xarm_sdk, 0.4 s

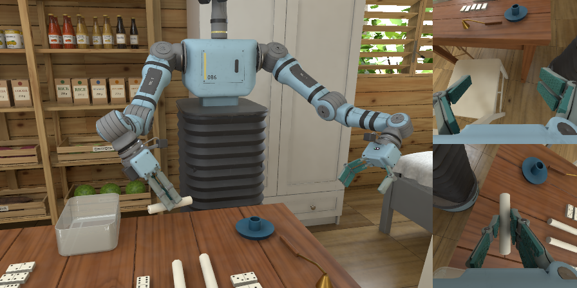R 490 -232 83, 4 53 -85, 92 31 23, 20. L 516 300 80, 27 -68 -68, -96 -21 -17, 120. Camera 1256 -266 438, -94 19 -27, 20 98 0
right.set_servo_cartesian([490.2, -232.3, 83.1, 164.6, -28.6, 116.0])
right.set_gripper_position(145)
left.set_servo_cartesian([515.6, 299.7, 79.6, -165.8, -45.5, -87.7])
left.set_gripper_position(850)

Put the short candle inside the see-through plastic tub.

right.set_servo_cartesian([488.7, -264.0, 101.1, 165.1, -29.3, 99.8])
right.set_gripper_position(0)
left.set_servo_cartesian([515.6, 299.7, 79.4, -165.8, -45.4, -87.7])
